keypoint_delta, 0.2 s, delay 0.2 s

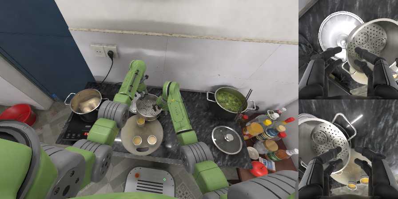R 72 724 399, -15 99 8, 76 16 -63, 31, tips 19 -23 147, 18 23 147, -18 24 147, -18 -24 147. L -66 711 513, -1 100 -3, 77 -1 -64, 31, tips 18 23 147, 18 -24 147, -18 -23 147, -18 24 147. Base. Camera 1586, 0 83 56, 100 0 0

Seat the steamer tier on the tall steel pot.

R498526500497499504504500498t500500500i500500500m500500500r500500500 L499525501494501503501500497t500500500i500500500m500500500r500500500 B500500500
